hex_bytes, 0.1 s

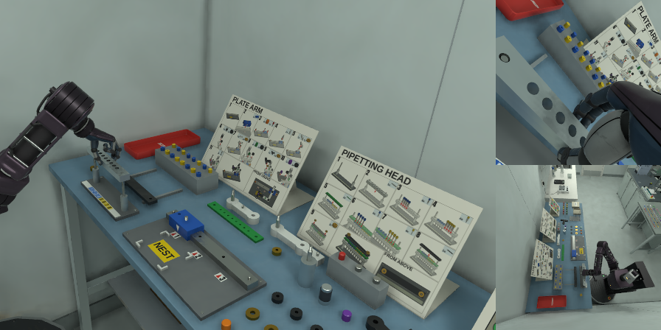R -399 660 1268, 15 98 -14, 78 -2 63, 28, tips 13 20 105, 20 60 105, 5 60 105, -9 36 47, -18 35 43. Base. Camera 800, 3 45 89, 100 -7 0

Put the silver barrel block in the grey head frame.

81880389782A7FA7F6D63800800800800800800800800800800800800800800800800800800
